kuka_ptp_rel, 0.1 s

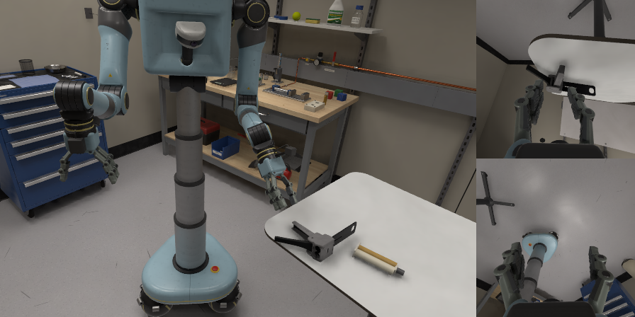R joints 29 0 86 0 -115 0, 515 -241 160, 0 0 -100, 0 -100 0, 104. L joints 0 -2 97 -25 -54 -139, 523 305 78, 68 32 -66, -52 85 -12, 45. Torso joints 703. Camera 1250 48 619, -88 12 -47, 11 99 6

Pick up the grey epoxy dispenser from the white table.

L: PTP_REL {A1 0.34, A2 0.15, A3 -1.09, A4 -0.49, A5 0.92, A6 -2.31}
